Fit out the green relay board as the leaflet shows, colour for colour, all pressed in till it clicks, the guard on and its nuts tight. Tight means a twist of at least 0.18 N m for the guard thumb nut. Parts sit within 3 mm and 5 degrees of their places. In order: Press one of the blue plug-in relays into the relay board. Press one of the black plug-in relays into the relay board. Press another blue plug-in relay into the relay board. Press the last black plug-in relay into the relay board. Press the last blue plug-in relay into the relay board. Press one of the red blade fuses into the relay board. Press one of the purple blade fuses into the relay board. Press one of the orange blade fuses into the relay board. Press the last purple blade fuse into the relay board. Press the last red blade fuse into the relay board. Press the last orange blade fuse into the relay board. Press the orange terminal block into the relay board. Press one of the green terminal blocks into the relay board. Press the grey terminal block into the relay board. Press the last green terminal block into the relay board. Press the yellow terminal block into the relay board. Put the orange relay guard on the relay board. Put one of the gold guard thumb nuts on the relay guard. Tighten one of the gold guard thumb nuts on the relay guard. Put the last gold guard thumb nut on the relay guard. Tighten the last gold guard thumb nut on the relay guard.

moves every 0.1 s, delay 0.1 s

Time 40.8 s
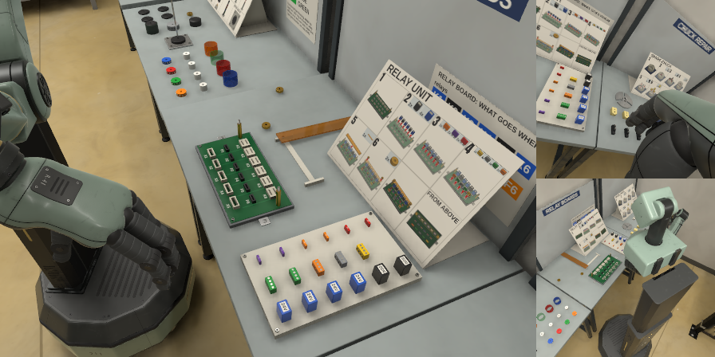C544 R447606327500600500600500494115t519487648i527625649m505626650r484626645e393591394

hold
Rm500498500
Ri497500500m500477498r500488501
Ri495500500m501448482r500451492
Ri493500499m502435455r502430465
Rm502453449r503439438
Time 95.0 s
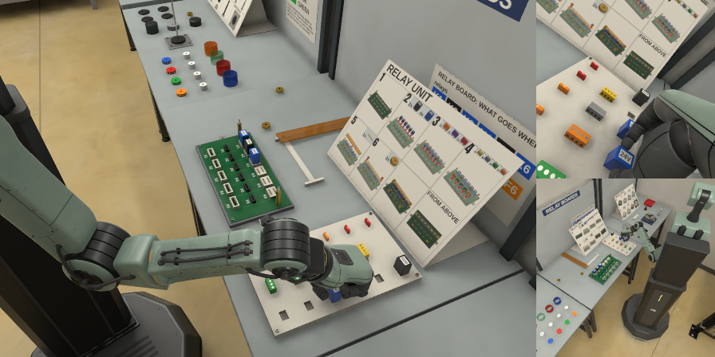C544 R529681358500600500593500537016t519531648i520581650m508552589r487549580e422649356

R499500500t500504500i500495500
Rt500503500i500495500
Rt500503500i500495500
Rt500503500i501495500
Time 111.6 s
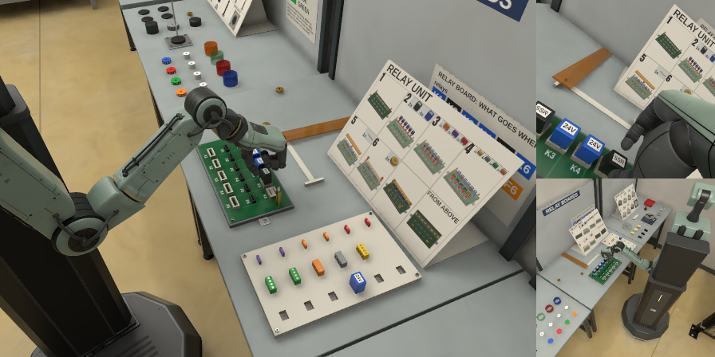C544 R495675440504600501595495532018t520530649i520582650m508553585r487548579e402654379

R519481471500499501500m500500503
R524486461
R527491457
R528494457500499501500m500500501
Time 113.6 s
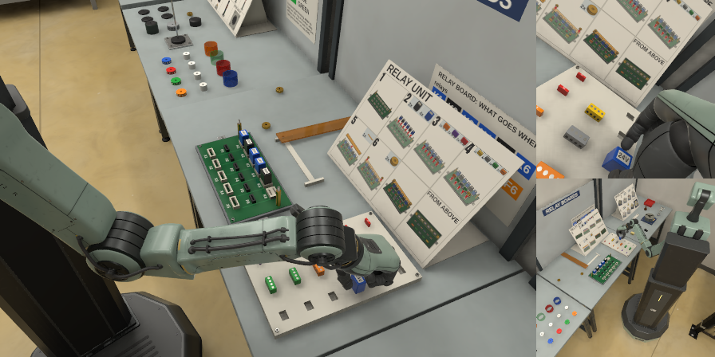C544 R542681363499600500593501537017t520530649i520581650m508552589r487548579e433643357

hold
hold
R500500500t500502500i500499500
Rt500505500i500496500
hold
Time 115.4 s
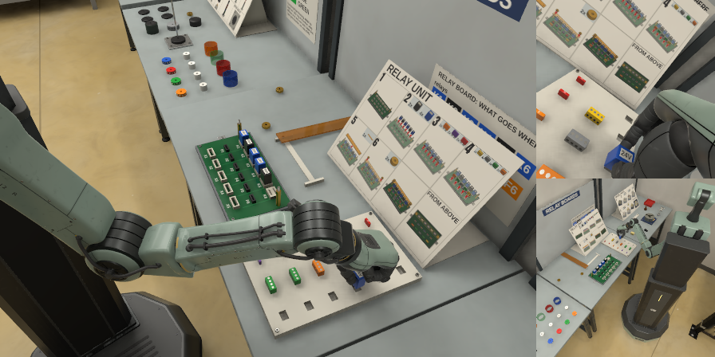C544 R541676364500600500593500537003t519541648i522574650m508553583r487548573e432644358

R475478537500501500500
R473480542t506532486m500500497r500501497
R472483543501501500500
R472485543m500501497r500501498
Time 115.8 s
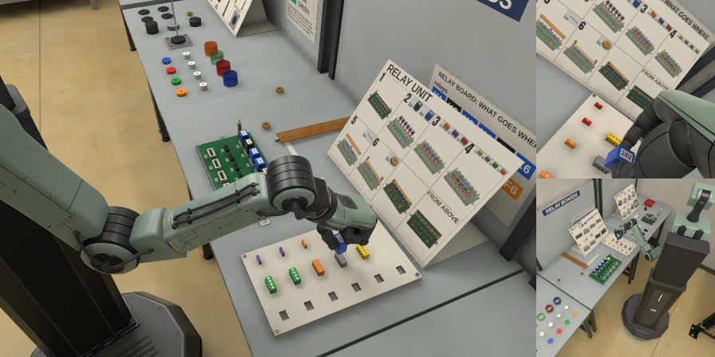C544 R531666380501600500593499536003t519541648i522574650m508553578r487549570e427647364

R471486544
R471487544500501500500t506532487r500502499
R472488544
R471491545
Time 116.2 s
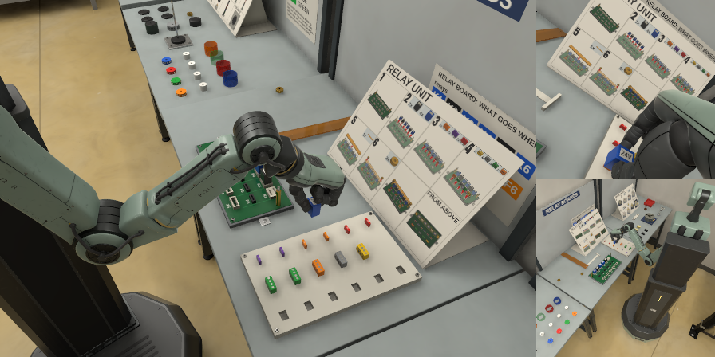C544 R519660399502600500594498534004t519541648i522574650m508554576r487551568e420650371

R471493545501500500500
R471497544501501500500
R472502542
R478511533
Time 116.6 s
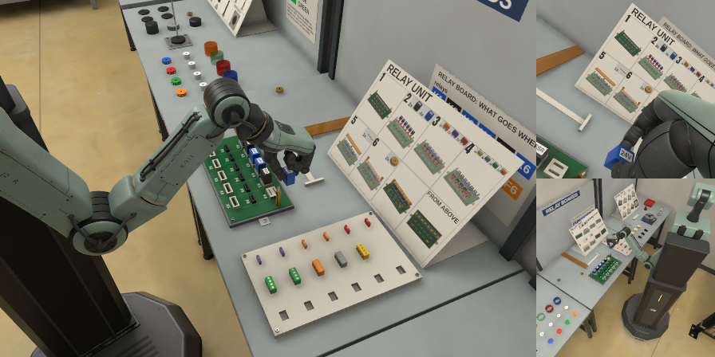C544 R506657419503600500594497533004t519541648i522574650m508554576r487552568e414651377

R486521522
R493529510
R498532502
R499529500
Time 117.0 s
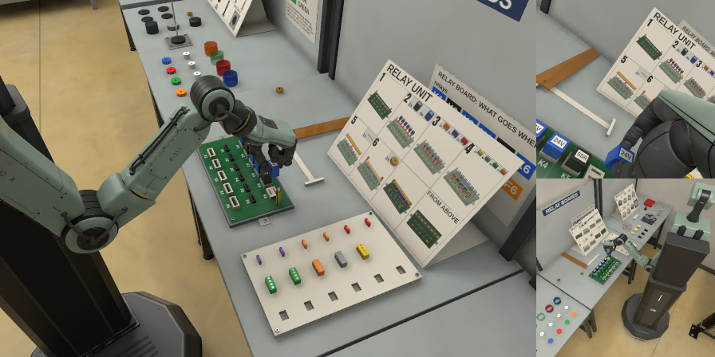C544 R499665430502600500594498533004t519541648i522574650m508554576r487552568e407653379

R500521500
R500511500
hold
hold
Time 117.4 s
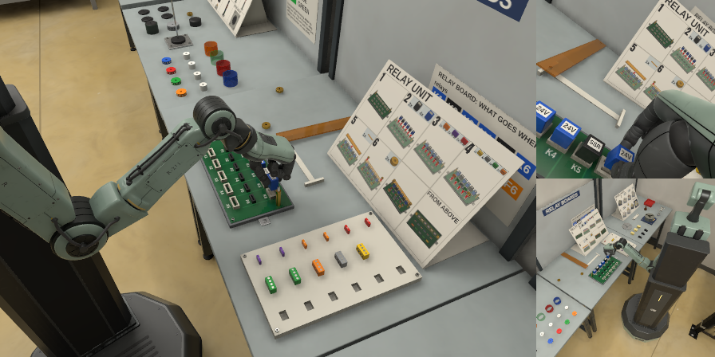C544 R499675430502600501594498533004t519541648i522574650m508554576r487552568e403655376

hold
hold
R499501499500503499500t507532487
R499503499499504498500
R499505500499503498500
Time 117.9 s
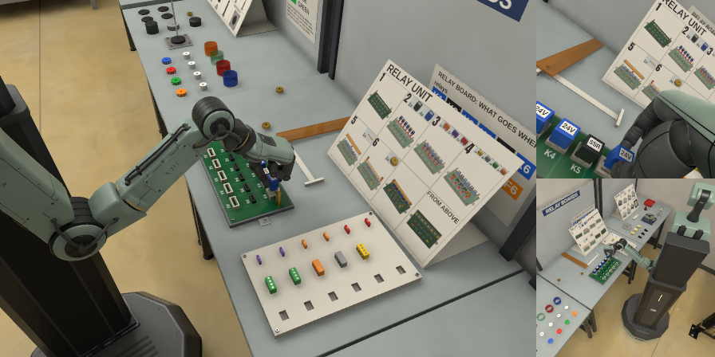C544 R499675430503600500595497530004t520541648i522574650m508554576r487552568e403655376

R500507500500501499500
R500509500
R500508499
R500510500
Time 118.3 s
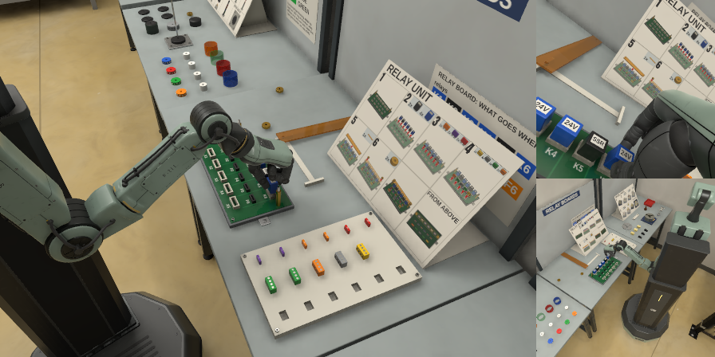C544 R499678430505600500596495529004t520540648i522573650m508554576r487552568e401655376

R500513500
R500515500
R500516500t504532486
R501510500
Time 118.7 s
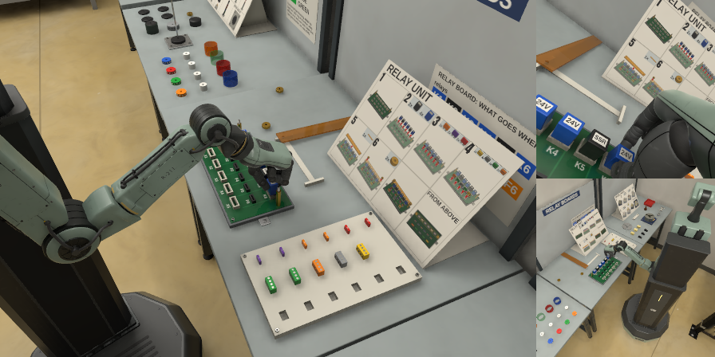C544 R499680430505600500596495529004t520541648i522573650m508554576r487552568e400655375

R500503499
R500499499
R500497500
R500497500
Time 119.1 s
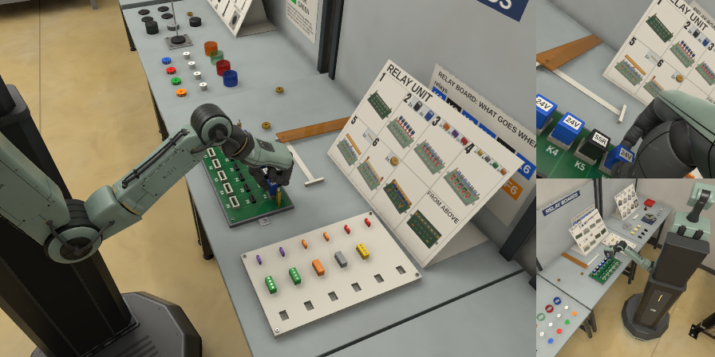C544 R499679430504600500596496529004t519541648i522574650m508554576r487552568e400655375

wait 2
Rt502517494i502483494
Rt500501500i500500501
Rt500499500i500501500
hold
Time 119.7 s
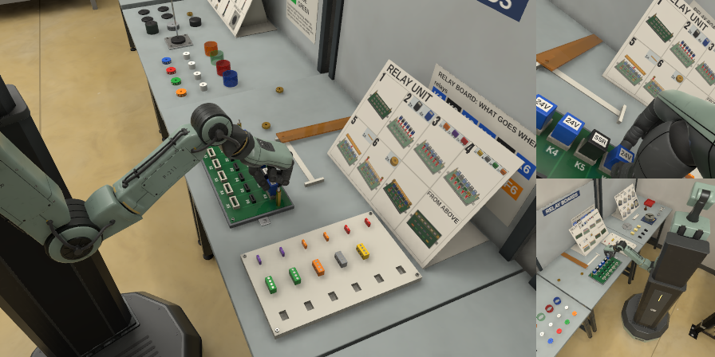C544 R499679430504600500596496529005t519540648i522574650m508554576r487552568e400655375

R500499499t500500499i500500499
Ri500500499
Rt500496500i499504500m500500501r500500501
Rt500492500i498507500m500499506r500498505
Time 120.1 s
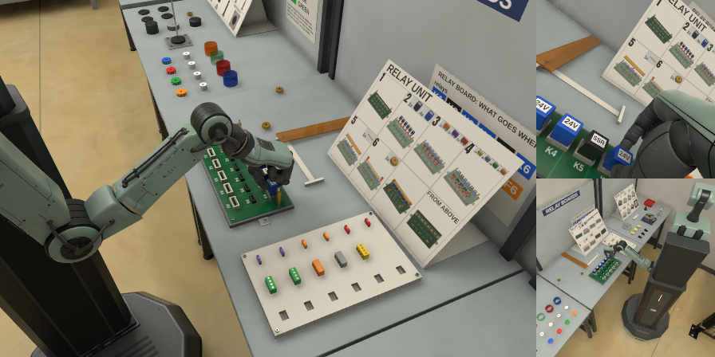C544 R499679430505600500596496529008t519538648i522576650m508554576r487552568e400655375

Rm500498509r500497508
Rt500496500i499502500m500498509r500497508
R500497500t500500501m500500506r500499506
R500491500m500501504r500499504
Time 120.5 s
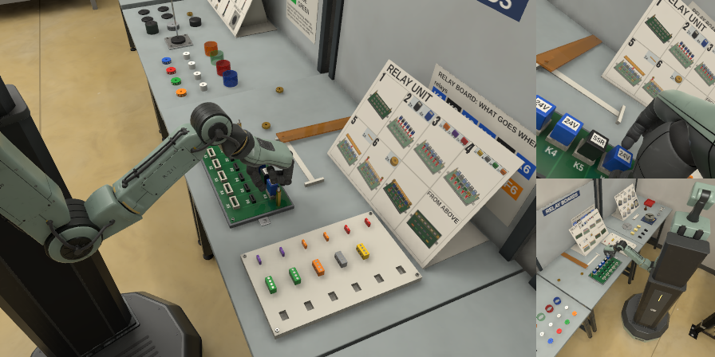C544 R499679430505600500596496529018t519530648i520583650m508552584r487549575e400655375

R500484500m500500503r500500503
R500478500m500500503
R504475498
R510475493
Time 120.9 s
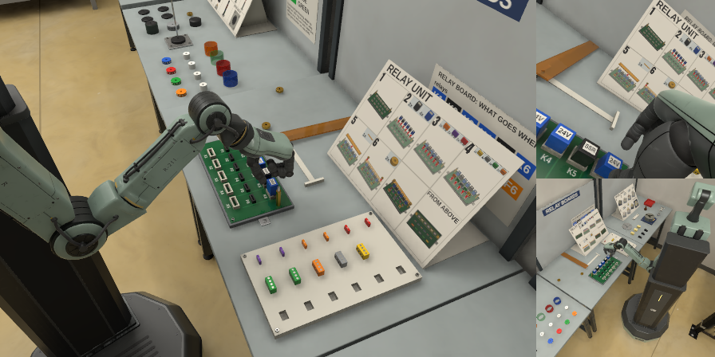C544 R499671430505600500596495529016t519531649i520582650m508552589r487549580e403655377

R521482485500501501500
R533493478500502501500
R540502473500502500500
R542508471
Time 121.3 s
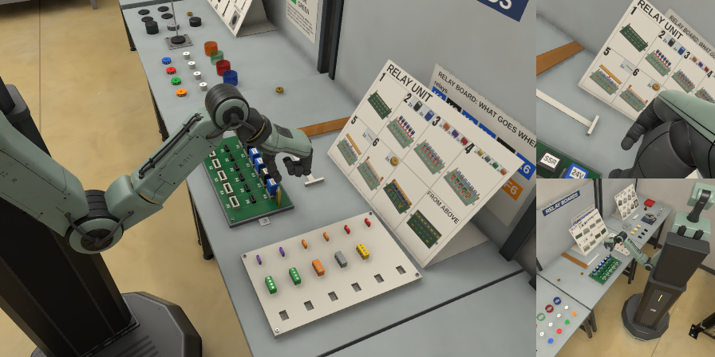C544 R510665422504600500596496527016t519531649i520582650m508552589r487549580e411652378

R542512471501502499500
R541516471
R540518472500502499500
R539520474500502499500
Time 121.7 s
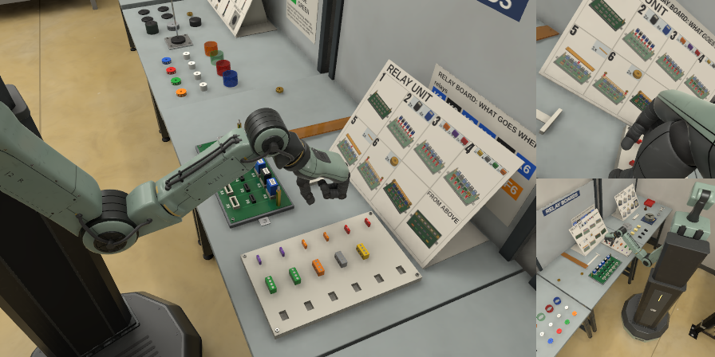C544 R529671409504600501597496525016t519531649i520582650m508552589r487549580e421649375

R533521478
R524520483500501498500
R514518490500501498500
R505518496
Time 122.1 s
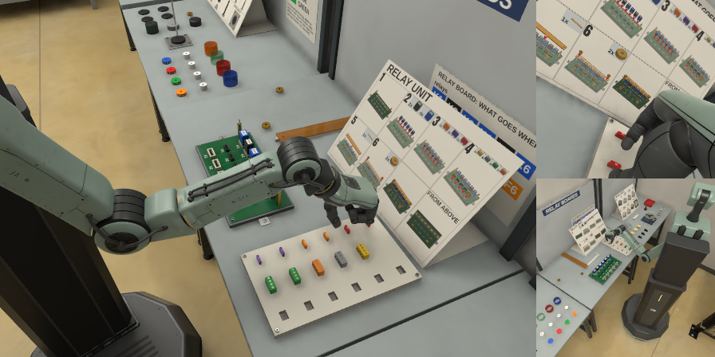C544 R542679400504600501597496523016t519531649i520582650m508552589r487549580e429645372

R500514500
R499507501
hold
hold
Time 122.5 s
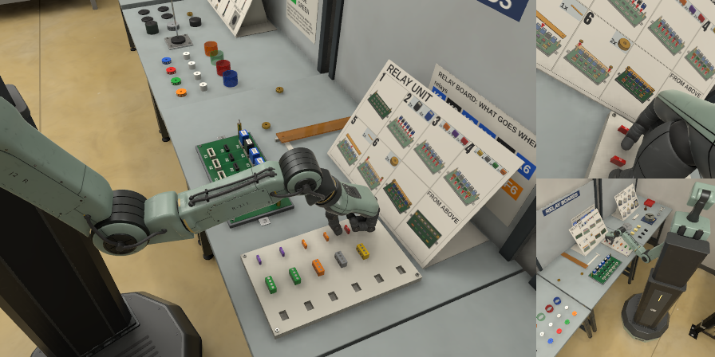C544 R542684399505600501597495523016t519531649i520582650m508552589r487549580e429645372

Rt500502500i500499500
Rt500506500i500496500
R499501500
Rt500506500i500496500
Rt500505500i500496500
Rt500505500i500496500
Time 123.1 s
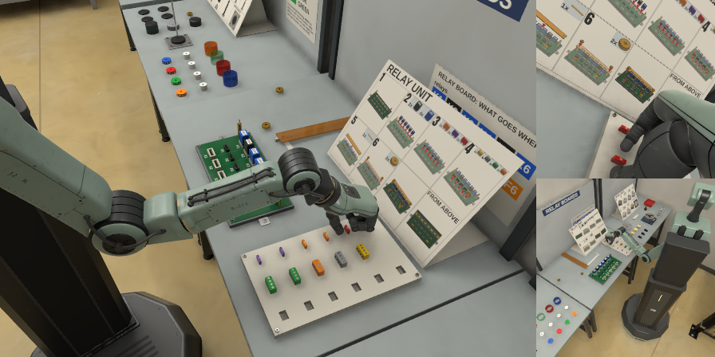C544 R542684399505600501597495523009t519537649i520578650m508552589r487549580e428646372

Rt500505499i500495500
Rt500506499i500495500
Rt500505500i500495500
Ri500495500
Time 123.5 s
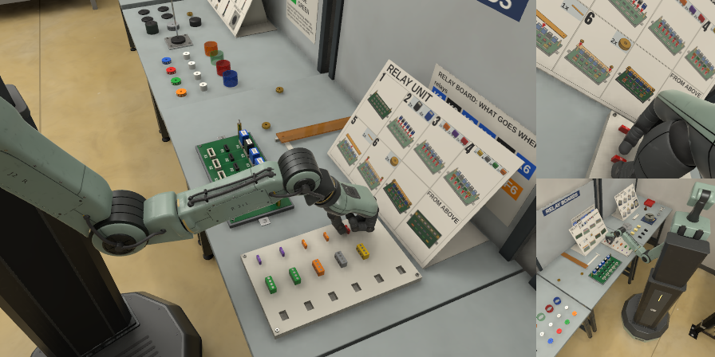C544 R542684399505600501597495523001t519542648i521573650m508552589r487549580e428646372

Rt500503500i500495500
Rt500505500i500495500
R500499501i501494500
R500491500t501503499i501497499
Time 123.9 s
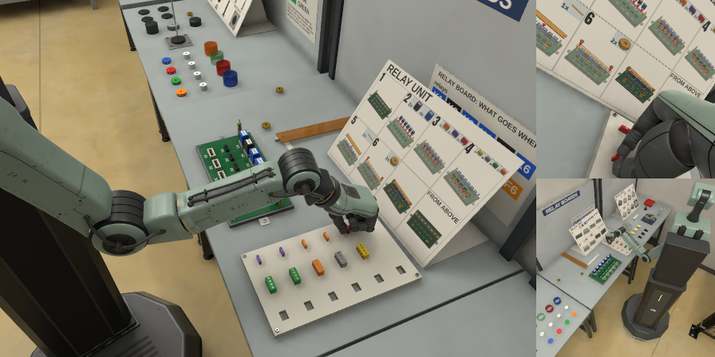C544 R542684399505600501597495523000t519546649i522568651m508552589r487549580e428646372

R499482501t501506497i501493497m500500498r500500498
R493476507t502511495i502489495m500499496r500500496
R486476514t501512496
R476480523m500500496r500500496
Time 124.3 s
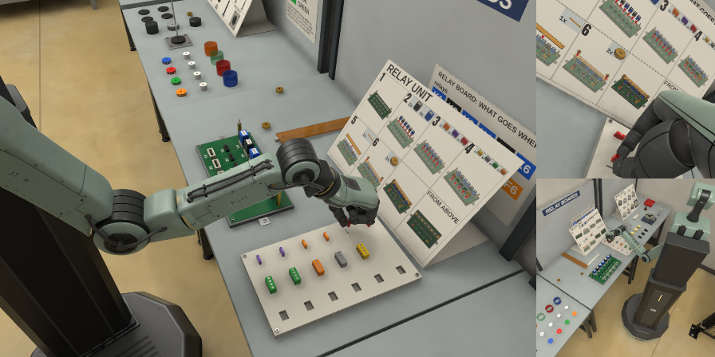C544 R541677401505600501597495523000t519547648i522566650m508552588r487549578e428645373

R468485530500500500500m500500496r500500497
R465488534m500500496r500500497
R464492535500500500500m500500496r500501497
R464494535
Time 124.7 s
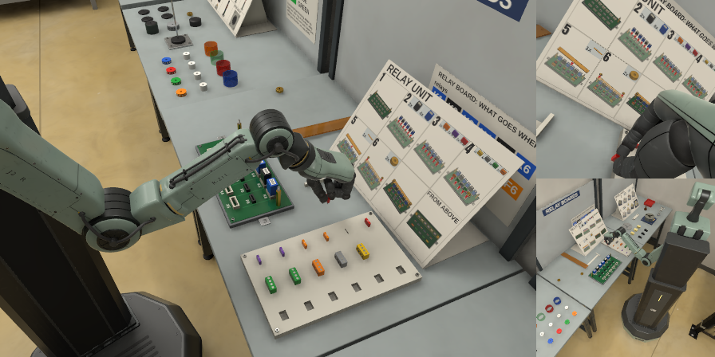C544 R530670411506600501597494523000t519547648i522566650m508552583r487549574e421648377

R464496535500500500500m500500496r500501497
R463497535
R463498535m500501497r500501497
R464499535501500500500
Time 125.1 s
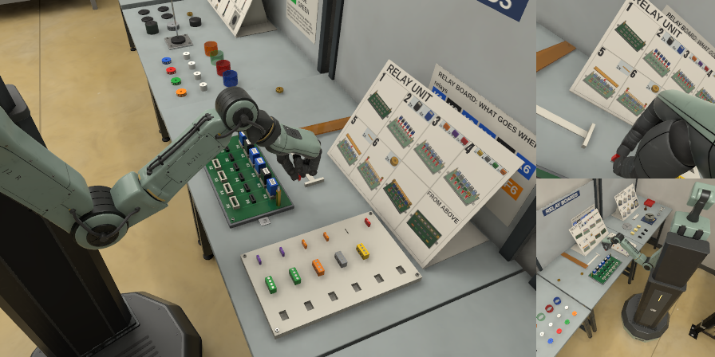C544 R512668429507600501597493523000t519547648i522566650m508552578r487550570e412651380

R464500535
R464501535m500502499r500501499
R464501535500500500500
R464502535
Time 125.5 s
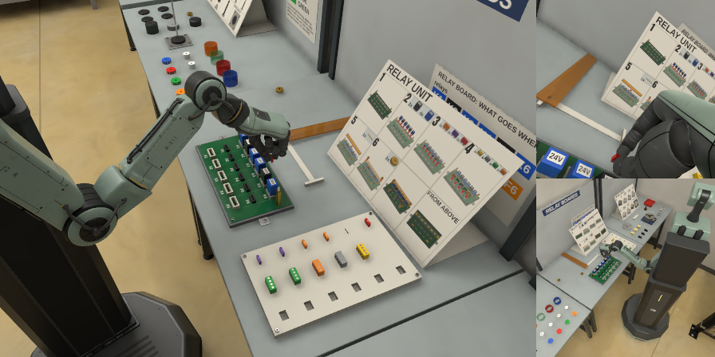C544 R496667445508600502597492522000t519547648i522566650m508553576r487551568e405653384

R463504535
R463506534
R465508534500500500500
R467511532
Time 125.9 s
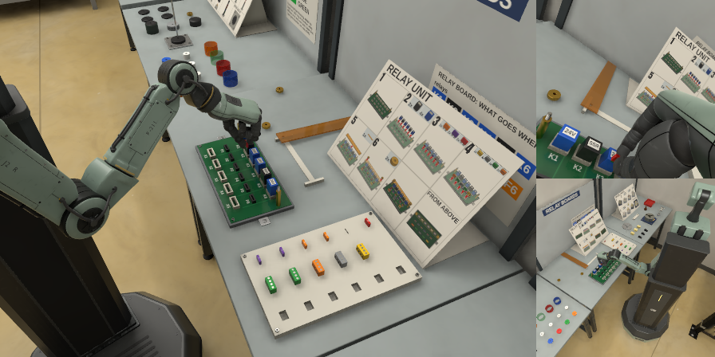C544 R480669461508600501597492522000t519547648i522566650m508554576r487552568e399653388

R470515528501500500500
R480517519
R491517509
R497510503
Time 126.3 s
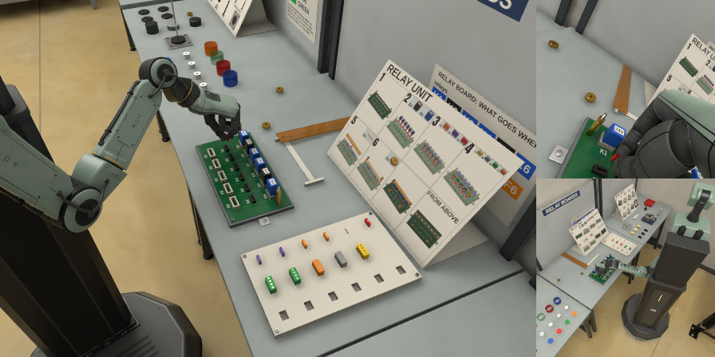C544 R468675473509600502597491522000t519547648i522566650m508554576r487552568e395653391

R500503500
hold
hold
R499501499500500499500t502511496
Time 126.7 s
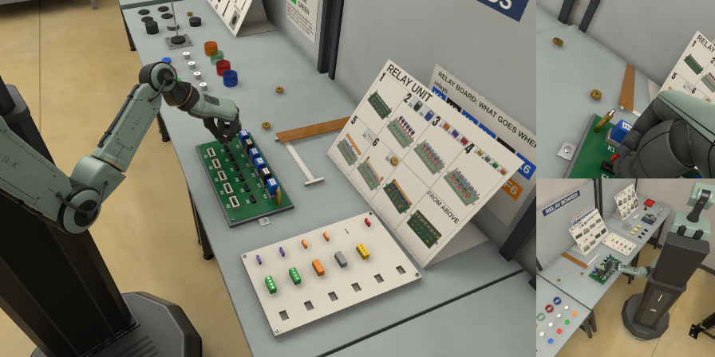C544 R467678474509600502597491522000t519547648i522566650m508554576r487552568e395653390

R499503499501500498500
R499505500
R500507500
R500508500
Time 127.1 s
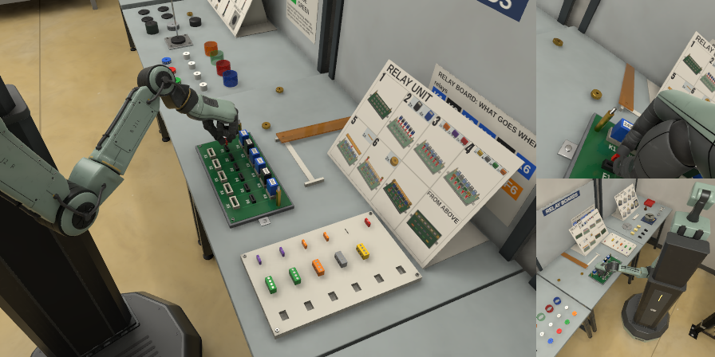C544 R467679473510599503597489522000t519547648i522566650m508554576r487552568e394654389

R500507500
R500505499
hold
hold
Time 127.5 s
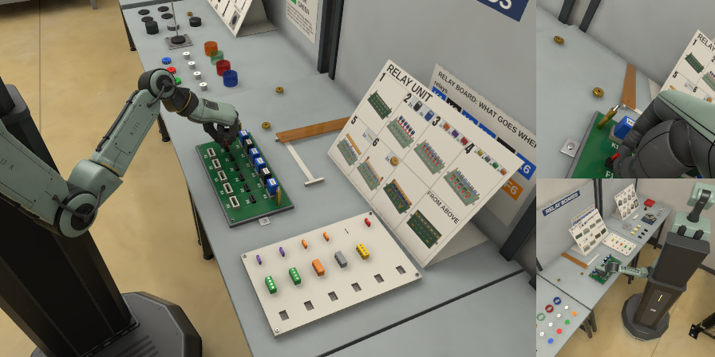C544 R467681473511599503597489522000t519548648i522566650m508554576r487552568e394654388

hold
Rt503517494i503482493m500499501r500500501
Rt504525490i504474489
R499505500500503498500i505474488
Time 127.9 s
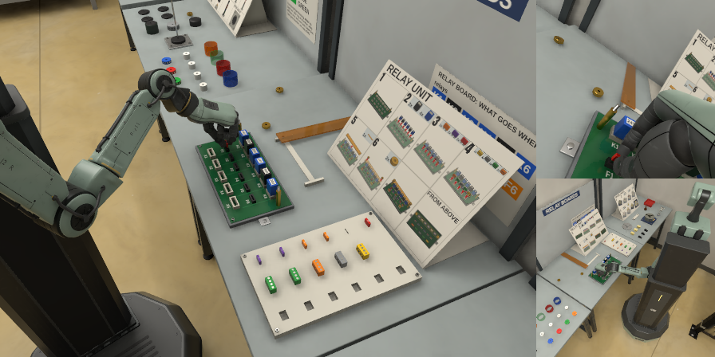C544 R467681473511599503597489522000t519548648i522566650m508554576r487552568e394654388

R499508500500505496500i504474488m500500499r500500499
R498510499500503496500
R499511499500501497500t506525489
hold
